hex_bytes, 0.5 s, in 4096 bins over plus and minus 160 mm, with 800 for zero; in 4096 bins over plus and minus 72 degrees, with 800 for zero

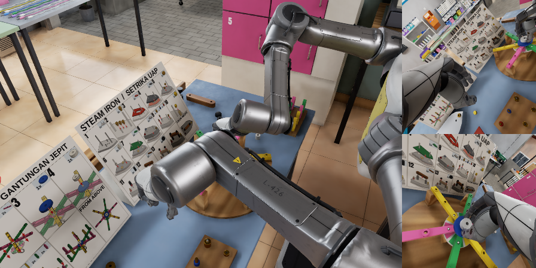R 54 683 708, 0 100 0, -41 0 91, 23, tips 15 28 134, 25 68 135, 6 66 135, -11 47 60. L -90 560 411, 0 100 0, 61 0 -79, 32, tips 15 -27 134, 25 -75 135, 7 -75 135, -11 -44 71. Base. Camera 804, -1 66 76, 100 2 0

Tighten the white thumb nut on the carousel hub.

7FC7F280280580C88EEB98067DC80280080080080280D811800800800800800800800800800B0B800800800800800800800800800800800800800800800
